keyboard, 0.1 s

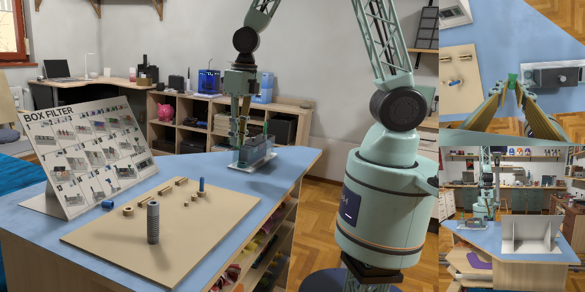R 85 323 1177, -2 100 -2, 67 3 75, 22. Base. Camera 465, 2 29 96, 100 -6 0

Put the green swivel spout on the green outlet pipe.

> d11 r7 w21 e7 x12
